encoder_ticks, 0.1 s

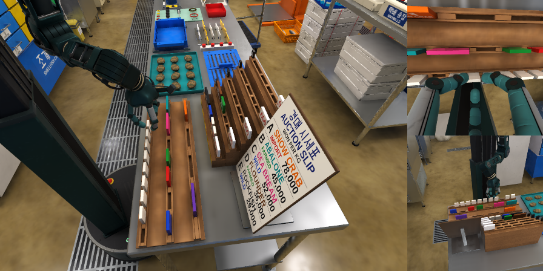R joints 67 -20 116 36 -101 80, 199 -144 902, -3 -9 -100, -80 -60 8, 28, tips 0 -22 153, 20 11 152, -19 11 153. Torso joints 843. Base. Camera 115 -682 1411, 31 58 -75, 87 -49 -3
2811,1821,3367,2454,904,2959,28,0,-22,153,20,11,152,-19,11,153,843,0,0,2048

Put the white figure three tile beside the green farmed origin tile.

2842,1809,3339,2441,918,2909,29,0,-22,153,20,12,152,-19,12,153,843,0,0,2048
